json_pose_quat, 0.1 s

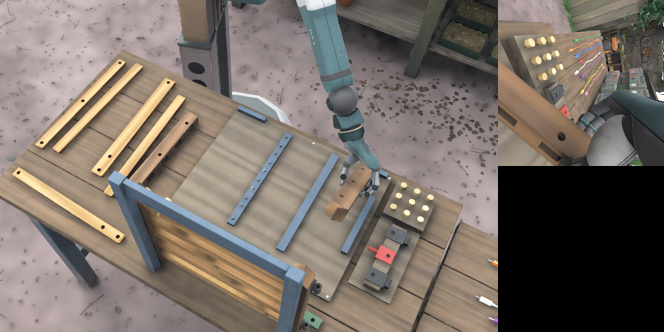R 482 -630 170, -19 -53 -83, 96 -29 -3, 40, tips 15 18 124, 22 73 126, 4 73 126. Base. Camera 362 -1369 1397, -11 52 -85, 98 21 0
{"arm": {"position": [0.482, -0.630, 0.170], "rotation": [0.163, 0.766, 0.571, -0.247], "gripper": 0.040, "thumb": [0.015, 0.018, 0.124], "index": [0.022, 0.073, 0.126], "middle": [0.004, 0.073, 0.126]}, "base": [0.000, 0.000, 0.000]}

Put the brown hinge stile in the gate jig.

{"arm": {"position": [0.475, -0.645, 0.151], "rotation": [0.171, 0.762, 0.569, -0.259], "gripper": 0.025, "thumb": [0.017, 0.052, 0.114], "index": [0.020, 0.052, 0.120], "middle": [0.005, 0.062, 0.122]}}
